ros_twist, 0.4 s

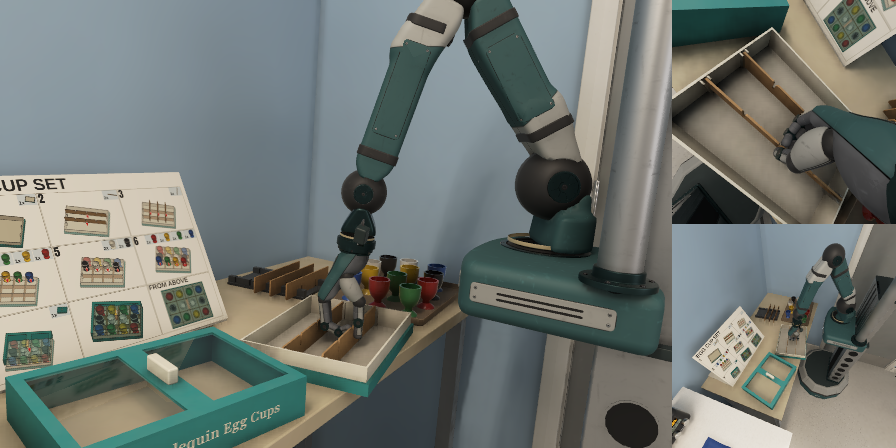R 308 156 31, -53 -9 -84, 82 18 -54, 0, tips 18 50 120, 22 60 104, 5 63 110. Base. Camera -95 908 354, 52 -84 -16, -84 -53 6

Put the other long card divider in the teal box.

twist: {linear: {x: -0.001, y: 0.001, z: -0.005}, angular: {x: 0.00, y: 0.00, z: 0.00}}
gripper: {position: 0.000}
thumb: {thumb_x: 0.000, thumb_y: 0.000, thumb_z: 0.000}
index: {index_x: 0.000, index_y: 0.000, index_z: 0.000}
middle: {middle_x: 0.000, middle_y: 0.000, middle_z: 0.000}
cmd_vel: {linear: {x: 0.000, y: 0.000}, angular: {z: 0.000}}
